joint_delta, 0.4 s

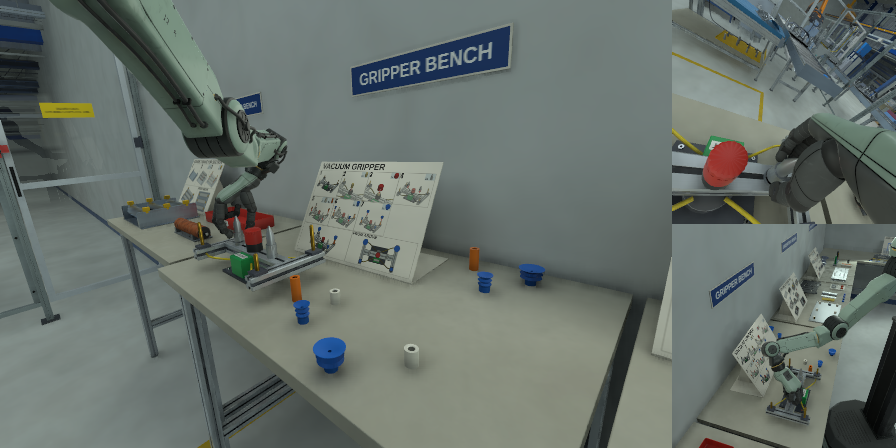R joints -12 47 44 35 -104 -109, 639 233 953, 0 1 -100, -58 82 1, 31, tips 19 31 149, 30 81 150, 8 81 150, -13 49 80. Torso joints 756. Base. Camera -126 -319 1193, 92 31 -26, 30 -95 -7

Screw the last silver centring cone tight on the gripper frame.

R496509485491496486499t500500499i500499500m500500500r500500499 B500500500
